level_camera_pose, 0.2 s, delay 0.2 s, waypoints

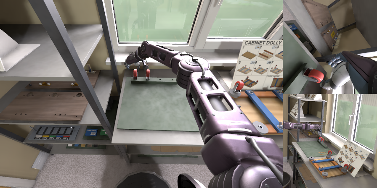R -52 431 595, 6 91 42, -99 0 14, 50, tips 13 9 104, 18 70 106, 4 71 106, -11 71 102, -23 73 92. Base. Head -15 49. Camera 557, 0 75 66, 100 0 0
R487608399506591542401500514050t500500500i500500500m500500500r500500500l500500500 B500500500 E500500

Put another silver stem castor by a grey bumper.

R489614400506591541401500515050i500499500l500499500 E501500
